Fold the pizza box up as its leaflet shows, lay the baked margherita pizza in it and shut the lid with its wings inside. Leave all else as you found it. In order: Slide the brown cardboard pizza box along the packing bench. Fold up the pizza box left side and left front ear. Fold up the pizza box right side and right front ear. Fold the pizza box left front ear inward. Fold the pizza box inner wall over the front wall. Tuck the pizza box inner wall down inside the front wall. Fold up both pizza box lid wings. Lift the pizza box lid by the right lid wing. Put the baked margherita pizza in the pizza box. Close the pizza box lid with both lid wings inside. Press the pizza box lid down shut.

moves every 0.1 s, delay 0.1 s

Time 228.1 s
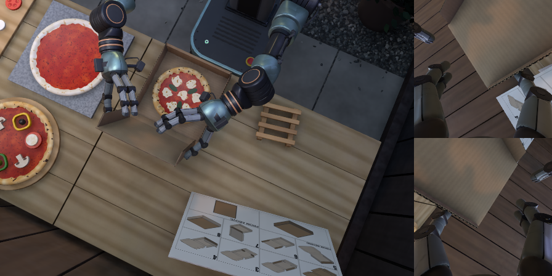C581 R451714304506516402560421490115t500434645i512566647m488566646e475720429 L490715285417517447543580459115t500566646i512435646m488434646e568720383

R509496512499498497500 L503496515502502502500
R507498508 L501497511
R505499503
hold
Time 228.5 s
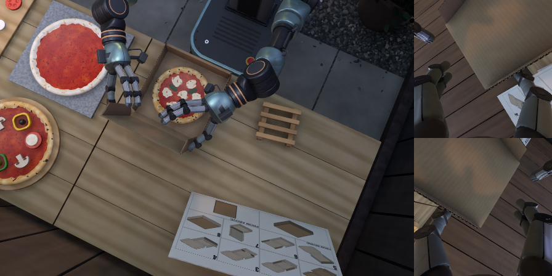C581 R453713308507516402560420491115t500433645i512566647m488566646e477722432 L492713289417518448543580459115t500566646i512435646m488434646e570722387

L497500502
hold
hold
R506499504 L499499507t500493501
R507498508499498497500 L501498511502502503500
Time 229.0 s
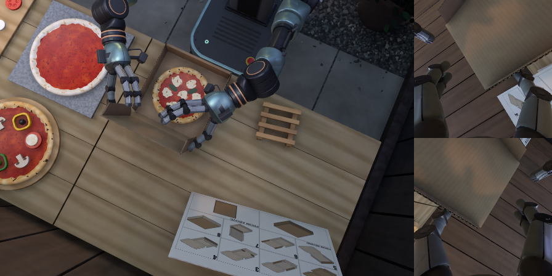C581 R453713308507516402560420491115t500433645i512566647m488566646e477722433 L492714289417518448543580459114t500566646i512435646m488434646e570722387

R509497512 L504497515502503503500
R510497515500497497500 L506497518
R510498516500497496500 L506498519502503503500t500493502
R510499516500497496500 L506499519503503503500
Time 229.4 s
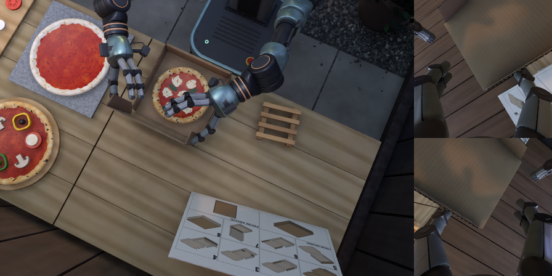C581 R455712313509516402559420492115t500434645i512566647m488566646e479724436 L494713294415517449541581458114t500566645i512435646m488434646e572724391

R511500516500496497500 L506500519503504502500
R510500517500496497500 L506500519503504502500
R511501517500496497500 L506502519503504501500
R511502516500495498500 L506503519502505501500
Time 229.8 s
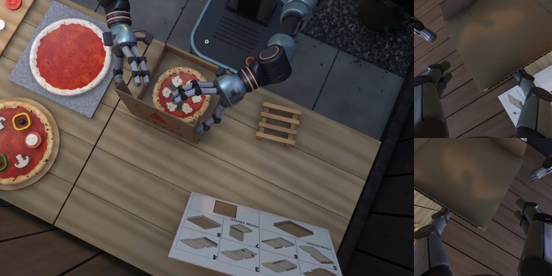C581 R458712320512517402558419493115t500434646i512566647m488566646e480726442 L498712300414517453539582458115t500566645i512435646m488434646e576726396

R511503517500495498500 L506504520502505501500
R511504517501495498500 L506505520502505501500
R511505517501494498500 L506505520502506500500
R510506516501494498500 L505506518502506500500
